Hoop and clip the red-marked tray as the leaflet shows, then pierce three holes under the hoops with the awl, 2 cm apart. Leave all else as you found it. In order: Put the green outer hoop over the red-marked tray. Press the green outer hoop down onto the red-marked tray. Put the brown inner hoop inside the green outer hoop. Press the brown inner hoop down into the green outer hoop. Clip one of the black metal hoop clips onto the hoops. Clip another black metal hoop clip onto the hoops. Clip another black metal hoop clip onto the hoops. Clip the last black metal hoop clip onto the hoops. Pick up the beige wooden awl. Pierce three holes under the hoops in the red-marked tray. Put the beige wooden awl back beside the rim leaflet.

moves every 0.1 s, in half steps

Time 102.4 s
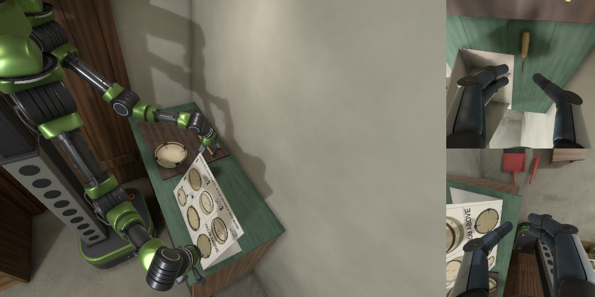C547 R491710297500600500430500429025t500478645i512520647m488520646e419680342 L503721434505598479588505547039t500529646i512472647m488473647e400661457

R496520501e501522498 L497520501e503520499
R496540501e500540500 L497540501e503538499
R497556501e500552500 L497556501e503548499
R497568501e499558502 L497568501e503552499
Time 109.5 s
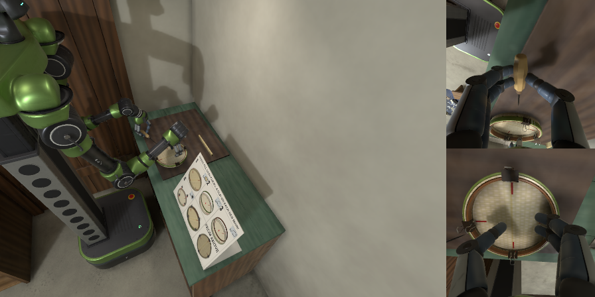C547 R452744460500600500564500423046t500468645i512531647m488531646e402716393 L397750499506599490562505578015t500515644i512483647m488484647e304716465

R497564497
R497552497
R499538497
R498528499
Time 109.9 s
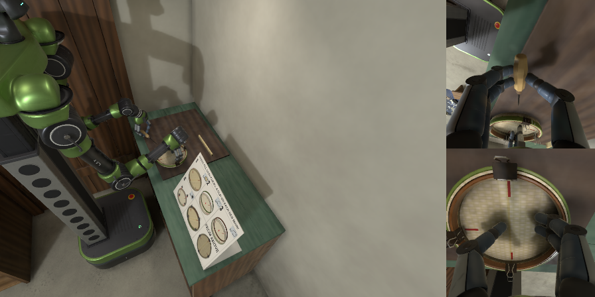C547 R451752460500600500564500423046t500468645i512531646m488531646e399717391 L397749499506599490562505578015t500515644i512483647m488484647e304716465

R498526499
R500528500
hold
Rt500499501i500499501 Lt500470484
Rt500502500i500498500m500498500
Rt500507499i500495500m500495500
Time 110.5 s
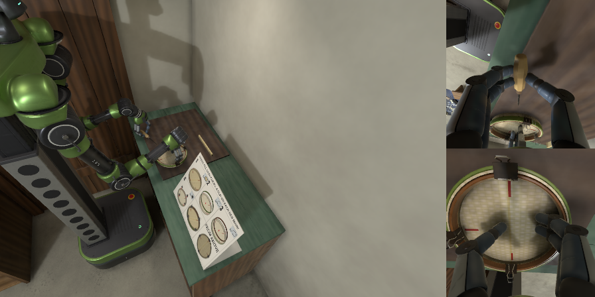C547 R451752460501600500564500423046t500468644i512532646m488532646e399717391 L396750499506599490562504578015t500515644i512483647m488484647e304715465

Rt500511498i500491499m500492499
Rt500513498i500489499m500490499 L510500495496500499500
Rt500512498m500490499 L525502484492502493500
Rt500505500i500492500m500493500 L534502476491502490500
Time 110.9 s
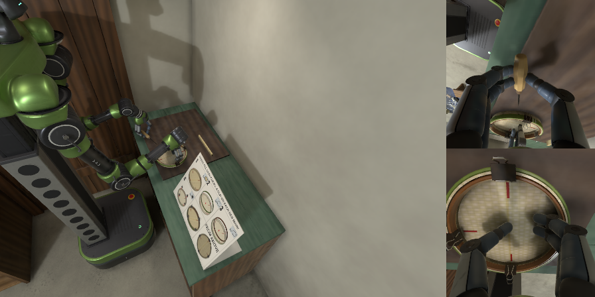C547 R452753460502600500564499423031t500479642i512528645m488527644e400717391 L399750497508599487562505578015t500515644i512483647m488484647e304716465

Rt500498501i500496501m500497501 L533502478
Rt500494502i500499501m500500501 L528502482
Rt500493503i500501502m500502502 L519502488
Rt500492503 L513500492
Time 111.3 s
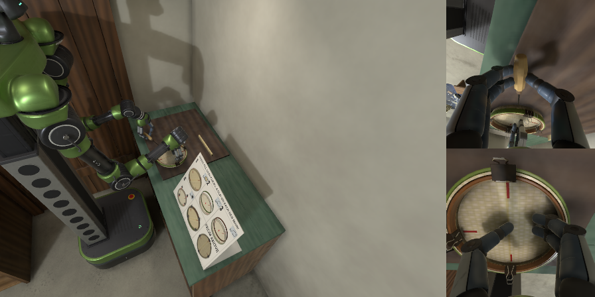C547 R452753460502600500564499423029t500480642i512527645m488526644e400717391 L403750494510598485563505578015t500515644i512483647m488484647e306716467

Rt500491503i500502502m500503502 L508494496
Rt500490503 L508492496
R496524499i500503502m500504502 L508494496
Rt500490503 L508498496
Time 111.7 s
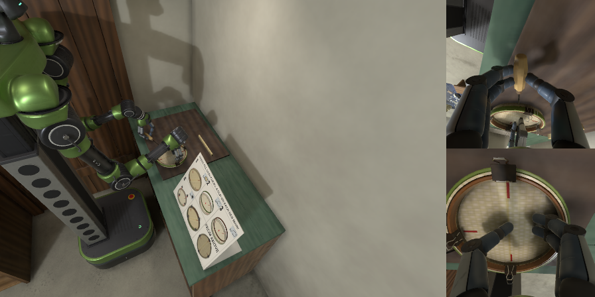C547 R452753460502600500564499423030t500480643i512527645m488526645e400717391 L404749493510598485563505578015t500515644i512483647m488484647e307717468

Rt500490503 L508502496
Rt500490503 L510504495
Rm500504502
hold
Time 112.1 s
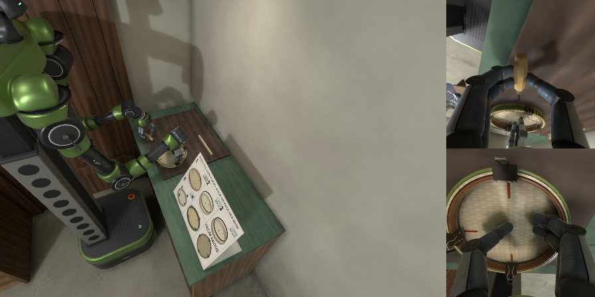C547 R452753460502600500564499423031t500479643i512528645m488527645e399717391 L405749493510598485563505578015t500515644i512483647m488484647e308717468

hold
L500500500t500471485i500529485m500529484
Ri500503502
hold
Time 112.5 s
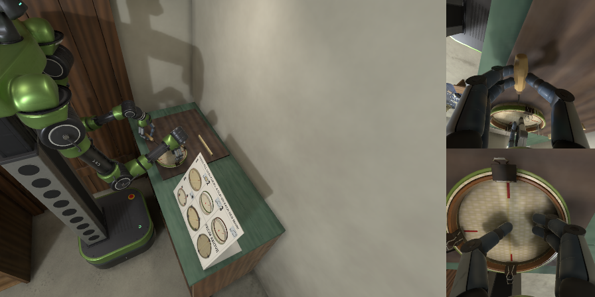C547 R452752460501600500564499423031t500478643i512527645m488526645e400717391 L405749493510598485563505578015t500516644i512483646m488485646e308717468

hold
hold
L503502503
hold
hold
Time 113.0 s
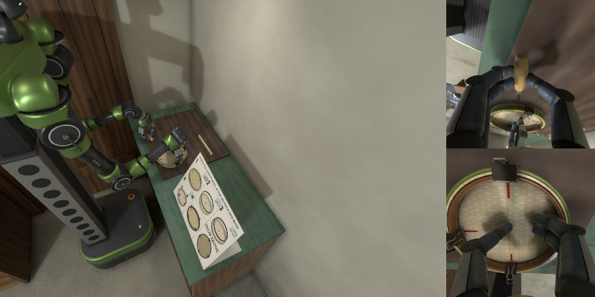C547 R452752460501600500564499423031t500478643i512527645m488526645e400717391 L405750493510598485563505578015t500516645i512483646m488485646e308717468

L502500501
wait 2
L505502498
L506502496
L500502500
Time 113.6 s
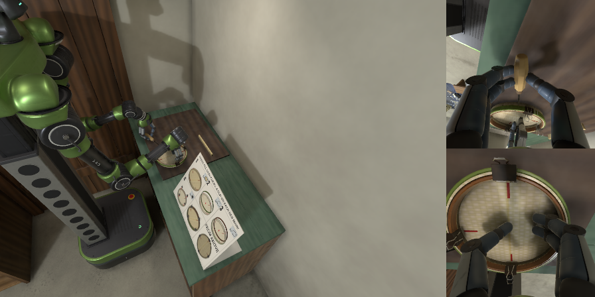C547 R452752460501600500564499423031t500478643i512527645m488526645e400717391 L406750493510598485563505578015t500516645i512483646m488485646e308717469

L491500507
L484500515
L478498513500498500500
L473500492500488500500
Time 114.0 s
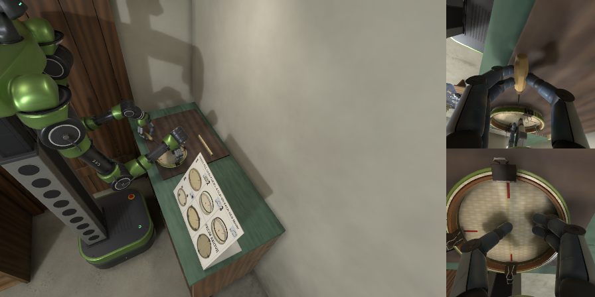C547 R452752460501600500564499423031t500478643i512527645m488526645e400717391 L403750494510598485562505578015t500516645i512483646m488485646e306717467

L469502468500476500500
L466504447500466500500
L467502443500466500500
L481502457500474500500
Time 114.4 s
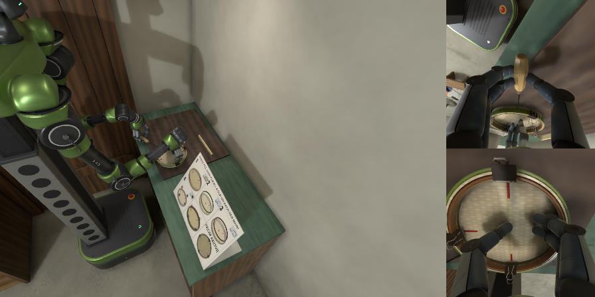C547 R452752460501600500564499423031t500478643i512527645m488526645e400717391 L397750486513598488548505588015t500516645i512483646m488485646e299714470

L496502475
L506498489
L508494496
L510494497
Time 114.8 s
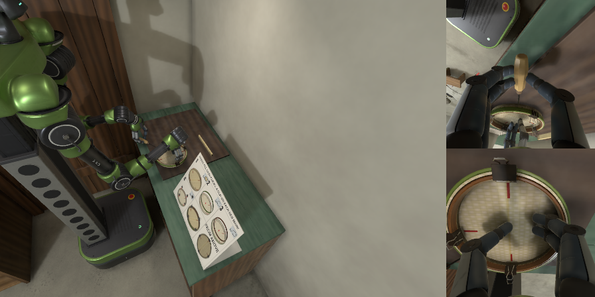C547 R452752460501600500564499423031t500478643i512527645m488526645e400717391 L398750484514598488544505590015t500516645i512483646m488485646e299714472

L510496497
L510500497
L510502497
L511504498
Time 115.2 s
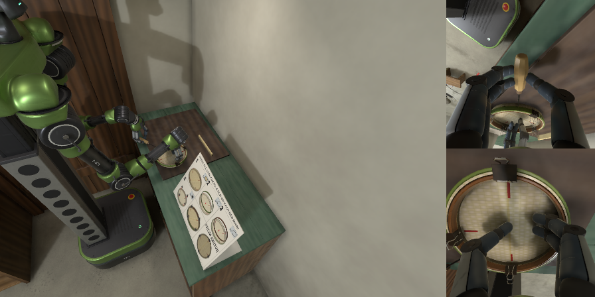C547 R452752460502600500564499423032t500478643i512528645m488527645e400717391 L398749484513598488544505590015t500516645i512483646m488485646e300715473

hold
L507502498
hold
hold
hold
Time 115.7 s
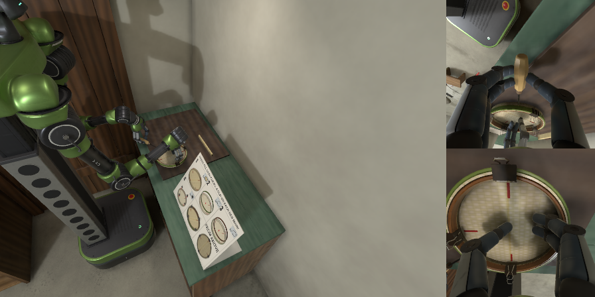C547 R452752460501600500564499423032t500478643i512527645m488526645e400717391 L399750483513598488544505589015t500516645i512483646m488485646e301715473

L505502498
L510504497
L503502499
L492500505
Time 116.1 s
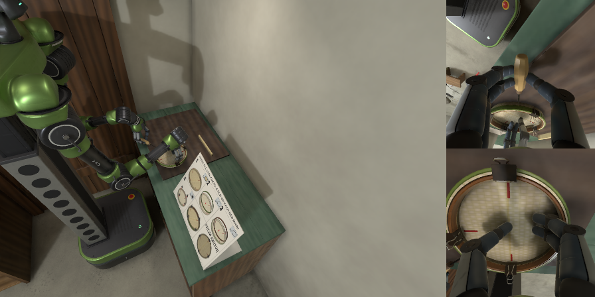C547 R452752460501600500564499423032t500478643i512527645m488526645e400717391 L400750483513598488544505589015t500516645i512483646m488485646e301715473

L480498510
L476498508500498500500
L475500487500488500500
L476502461500476500500
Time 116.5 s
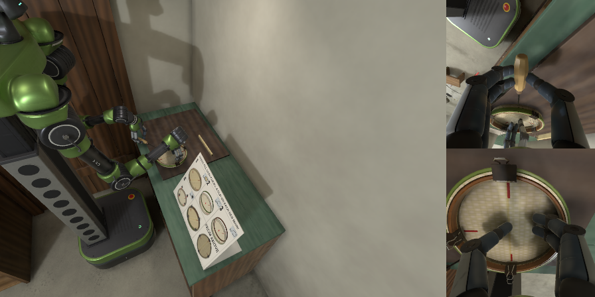C547 R452752460501600500564499423032t500478643i512527645m488526645e400717391 L396750483514598488541505591015t500516645i512483646m488485646e298714473

L479504441500468500500
L482504438500466500500
L493504455500474500500
L503502475
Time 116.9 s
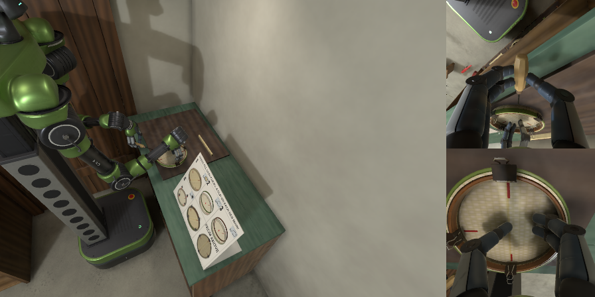C547 R452752460501600500564499423032t500478643i512527645m488526645e400717391 L393750474516598491525504597015t500516645i512483646m488485646e297714481

L508496490
L510492497
L509494499
L509498499
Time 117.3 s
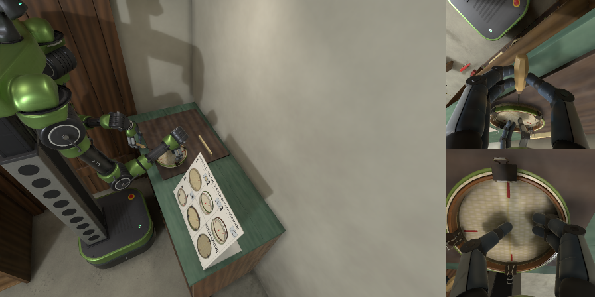C547 R452752460501600500564499423032t500478643i512527645m488526645e399717391 L394749473516598491524505597015t500516645i512483646m488485646e300714481

L509502499
L511504498
hold
L511502498
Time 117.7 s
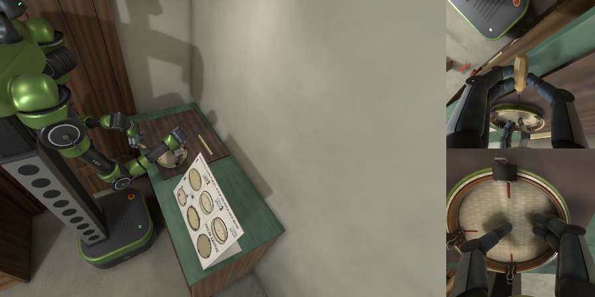C547 R452752460501600500564499423032t500478643i512527645m488527645e400717391 L395750473516598491524505597015t500516645i512483646m488485646e301715480

hold
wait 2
L506502500
L509504499
L504502501
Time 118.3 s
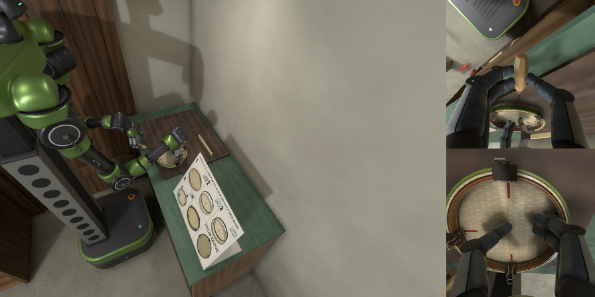C547 R452752460501600500564499423032t500478643i512527645m488526645e400717391 L396750473516598491524505597015t500516645i512483646m488485646e302715480

L490500503
L479498505
R496522499 L475496506
R496508501 L475494506
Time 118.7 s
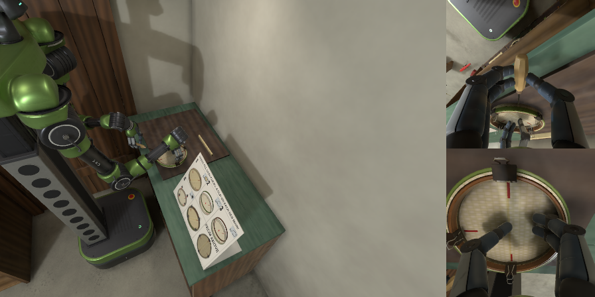C547 R452752460501600500564499423032t500478643i512527645m488526645e400717391 L394750473516598491524505597015t500516645i512483646m488485646e299714481

R494490500 L479488505
R494466500 L486468503
R495442496t500494501 L495448502
R497430478500504500500t500497500i500502500m500502500 L509446505500504500500
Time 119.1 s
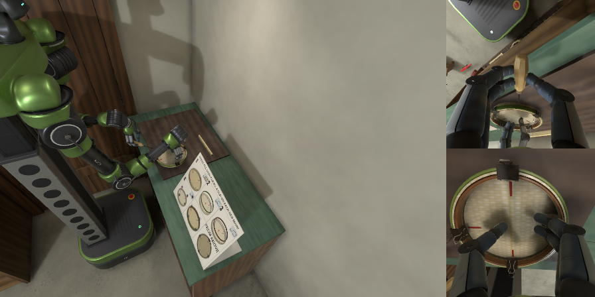C547 R451748460500600500564500423043t500470646i512530647m488530647e400717392 L391745474516598491524505597015t500516645i512483646m488485646e297714481

R499438451500512500500t500498500i500501500m500501500 L523460513500508500500
R502458411500522500500 L544478520500516500500
R506476377500530500500 L559490526499520497500
R508488354503534499500 L571496528499524496500
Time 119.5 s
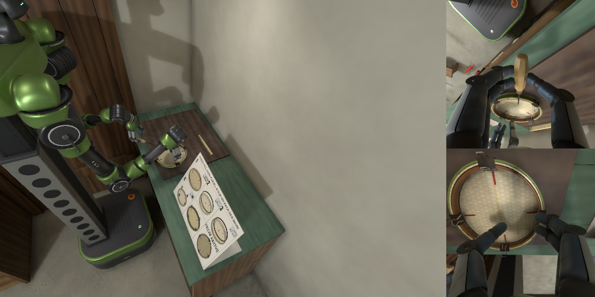C547 R452740449501600500556500417045t500468646i512531647m488531647e397718387 L397740477515598489531506595015t500516645i512484646m488485646e303716477

R508494343503536499500 L575498527499524496500
R508496341501538492500 L580498525501526496500
R510498342498538487500 L582500519501526496500
R512498345501538485500 L587500512499526496500
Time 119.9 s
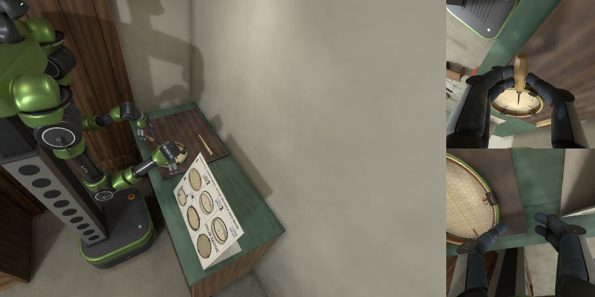C547 R454739423504600502537500407045t500468646i512531647m488531647e385720377 L410740481515598487545505589015t500516645i512484646m488485646e314718474

R513496345507538488500 L590500503499524496500
R515496346505538485500 L598500493499524497500
R518496345502538484500 L604498484499524497500
R521498348498538482500 L608498473499524497500
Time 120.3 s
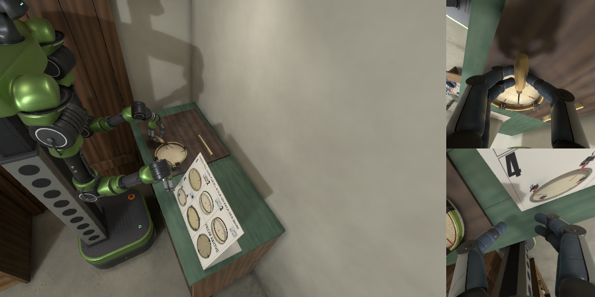C547 R456739398512599504517502401045t500468646i512531647m488531647e374719376 L426740481514598484557505582015t500516645i512484646m488485646e329720474

R525498349493540485500 L611498464498526495500m500528486
R528496353490540486500 L617498453498526495500
R532496354489540490500 L620498444498526495500
R533494355495538490500 L628498434497524497500
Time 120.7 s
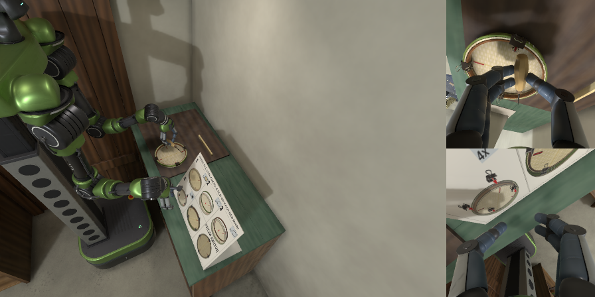C547 R461738373520598497494498400045t500468646i512531647m488531647e374719379 L445740474513597481568505573015t500516645i512484646m488485646e346718473

R537496356503538492500 L634498425497524497500
R541496357503538497500 L640496414497524497500
R547496359499538502500 L645496406497524497500
R550494361497538508500 L648498398497526497500
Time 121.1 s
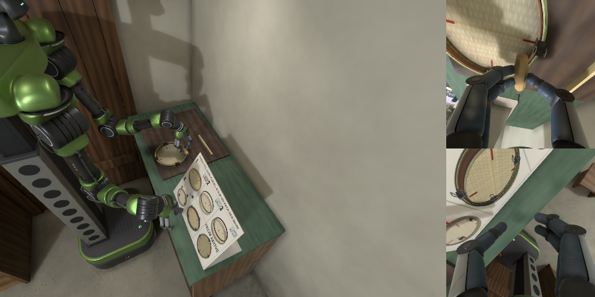C547 R468737350522597494473500404045t500468646i512531647m488531647e384720376 L468740461511597477578506562015t500516645i512484646m488485646e367712470

R552494363500538511500 L649500394498526495500
R555492365505538515500 L648508392498524495500
R557492367511538517500 L641520394498522495500
R558492368514538520500 L612542413497518497500
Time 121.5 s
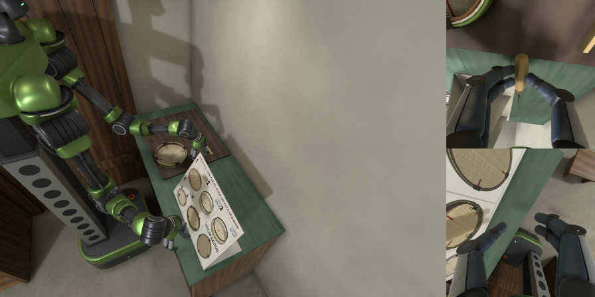C547 R477737328512599493453500412045t500468646i512531647m488531647e399717364 L493742443508596475586506551015t500516645i512484646m488485646e389698463

R558494368515538523500 L579560439499512497500
R558492370511538517500 L542566466499506497500
R555490377507536509500 L516560486
R544490401501530503500 L501544498
